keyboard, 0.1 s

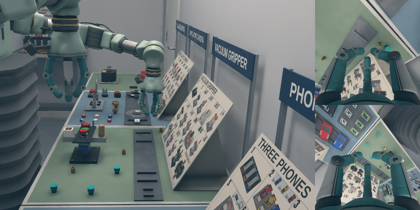R -208 222 820, 0 100 1, -29 -1 96, 29, tips 0 -23 146, 20 11 146, -19 12 147. L -7 428 1336, 0 100 0, 28 0 96, 18, tips 0 17 146, 15 -8 146, -14 -8 146. Base. Camera 523, 1 28 96, 100 -4 0

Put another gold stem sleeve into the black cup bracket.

L> d6 f9 w4 q2
